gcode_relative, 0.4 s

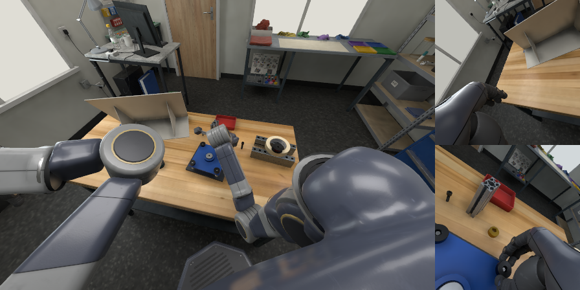R 477 -298 866, 0 0 -100, 59 -81 0, 20, tips 16 27 124, 24 62 125, 6 63 125, -10 40 59, -21 40 53. L 467 275 1120, 0 0 -100, -100 -1 0, 96, tips 15 12 123, 21 -106 124, 4 -106 125, -13 -107 122, -28 -104 102. Base. Head -30 50. Camera 100 -39 1437, 56 -32 -76, -50 -87 0

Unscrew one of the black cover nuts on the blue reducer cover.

T1 G91 G1 X0.1 Y1.1 Z-0.9 A0.4 B0.1 C47.0 S5.8
T1 M100 (middle) 0.5 -0.2 1.2
T1 M100 (little) -0.5 1.2 -1.2
